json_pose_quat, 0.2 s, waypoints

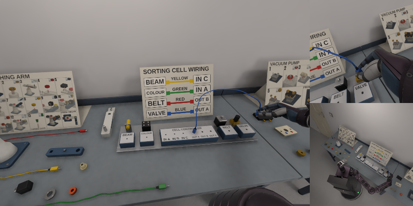R 220 -647 149, 70 42 -58, 52 -86 0, 2, tips 12 28 104, 13 48 105, 5 38 52, -9 36 47, -18 35 43. Base. Head -30 38. Camera 123 -47 504, 68 -40 -62, -51 -86 0
{"arm": {"position": [0.220, -0.647, 0.149], "rotation": [0.121, -0.857, -0.238, -0.440], "gripper": 0.002, "thumb": [0.012, 0.028, 0.104], "index": [0.013, 0.048, 0.105], "middle": [0.005, 0.038, 0.052], "ring": [-0.009, 0.036, 0.047], "little": [-0.018, 0.035, 0.043]}, "base": [0.000, 0.000, 0.000], "head": [-0.529, 0.666]}

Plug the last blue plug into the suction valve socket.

{"arm": {"position": [0.214, -0.633, 0.119], "rotation": [0.152, -0.815, -0.245, -0.502], "gripper": 0.000, "thumb": [0.015, 0.044, 0.098], "index": [0.017, 0.030, 0.097]}}
